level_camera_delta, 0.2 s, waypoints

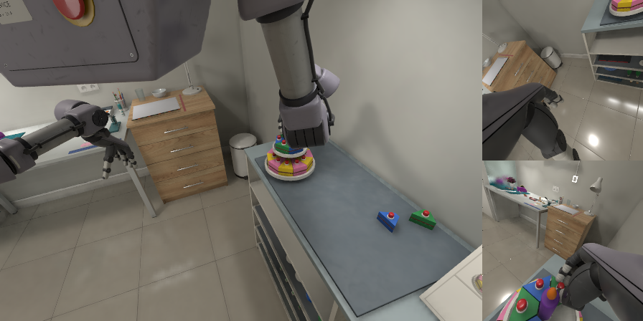R 122 443 785, -28 94 -22, -52 4 85, 12, tips 15 33 124, 21 58 125, 5 61 124, -12 43 56, -28 41 51. L -460 431 609, -12 94 -32, -26 -34 -91, 96, tips 15 12 123, 26 -105 124, 5 -106 125, -16 -106 122, -40 -102 103. Base. Camera 604, -6 58 81, 99 11 0

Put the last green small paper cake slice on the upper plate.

R500495500500500500503t500499500i500503500m500500500r500498502l500499502 B500500500
